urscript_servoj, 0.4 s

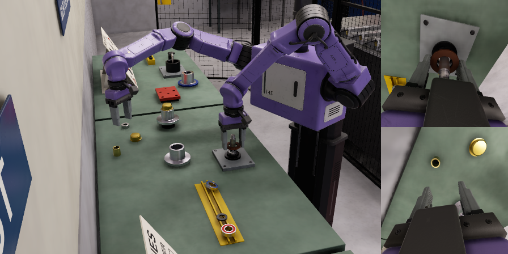R joints 120 35 49 63 92 99 -125, 623 -324 151, 0 0 -100, -94 -35 0, 55. L joints 147 -7 48 115 -18 -48 -32, 344 -28 65, 0 0 -100, -92 40 0, 55. Torso joints 716. Base. Camera 1215 911 766, -53 -73 -44, -80 60 -4
servoj([2.0883, 0.6151, 0.8541, 1.0920, 1.5981, 1.7345, -2.1774]) # right
rq_move(106) # right
servoj([2.5618, -0.1204, 0.8302, 2.0045, -0.3165, -0.8403, -0.5648]) # left
rq_move(107) # left
set_torso([0.716])
set_base([0.000, 0.000, 0.0000])

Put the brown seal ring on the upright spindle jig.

servoj([2.5379, -0.1497, 0.8122, 2.0034, -0.3427, -0.7925, -0.5673]) # left
rq_move(134) # left
set_base([0.000, 0.000, -0.0001])
